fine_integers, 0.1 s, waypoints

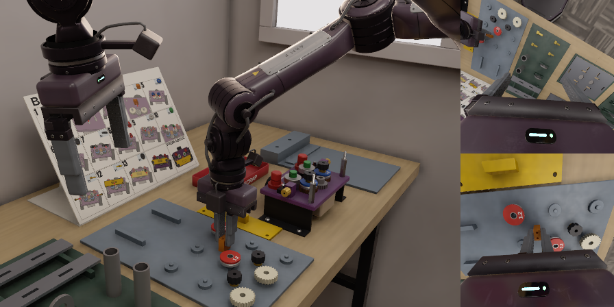R 539 -24 28, 0 0 -100, -100 1 0, 14. L 523 287 303, -4 -14 -99, -36 92 -12, 110. Base. Camera 85 652 541, 51 -77 -38, -82 -57 3
53923,-2380,2781,-22119,22266,-13,1362,52329,28712,30343,5621,-30181,1997,11000,0,0,0

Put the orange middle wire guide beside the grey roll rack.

53986,-2457,2689,-22054,22390,33,3362,52352,28678,30345,5622,-30186,1976,11000,11,7,0
